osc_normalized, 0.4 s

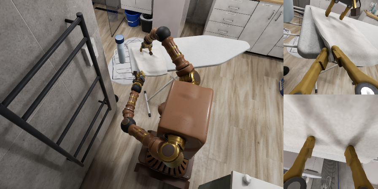R 457 -638 903, 22 -40 -89, 88 47 0, 70. L 406 -364 907, 16 -94 -29, -78 -30 54, 5. Camera 104 487 2017, 18 -50 -85, -94 -33 0

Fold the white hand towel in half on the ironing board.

[0.000, 0.000, 0.000, 0.000, 0.000, 0.000, -0.40, -0.003, 0.001, 0.001, -0.001, -0.002, 0.006, 0.33]
